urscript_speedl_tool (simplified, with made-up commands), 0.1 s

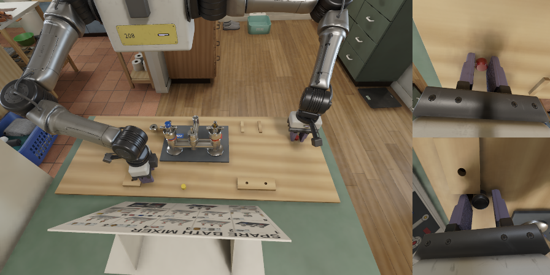R -227 607 334, 0 100 0, -13 0 99, 35. L 312 609 479, 0 100 0, -99 0 14, 22. Base. Camera 1485, -4 78 62, 100 5 0

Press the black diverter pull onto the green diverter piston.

right: speedl(in_tool([0.001, 0.004, 0.000, 0.00, 0.00, 0.00]), a=5)
right: rq_move(170)
left: speedl(in_tool([0.000, 0.000, 0.000, 0.00, 0.00, 0.00]), a=5)
left: rq_move(202)
set_base([0.000, 0.000, 0.00])
